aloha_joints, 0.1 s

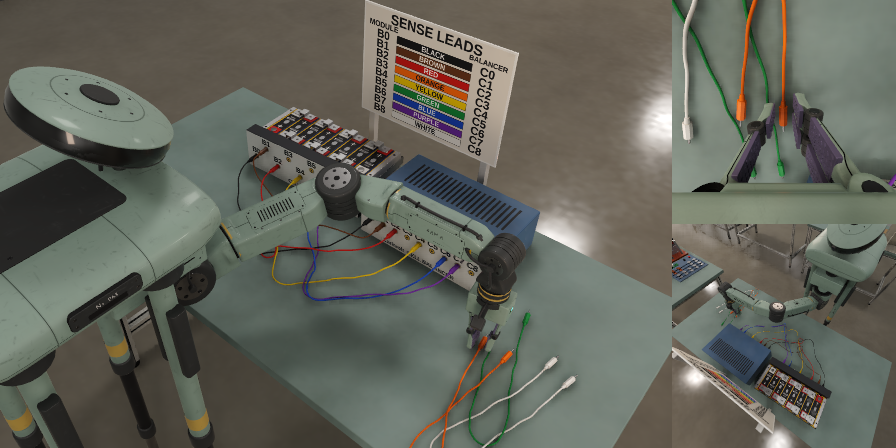R joints 19 104 95 70 -105 -90 -98, 593 -503 29, 0 0 -100, -17 99 0, 22. Torso joints 564. Base. Camera -273 -847 1138, 56 49 -67, 66 -75 0
[0.323, 1.817, 1.666, 1.225, -1.837, -1.567, -1.703, 0.19, 0.564, 0.000, 0.000, 0.000]

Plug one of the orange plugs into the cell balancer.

[0.325, 1.816, 1.688, 1.226, -1.844, -1.547, -1.704, 0.19, 0.563, 0.000, 0.000, 0.000]
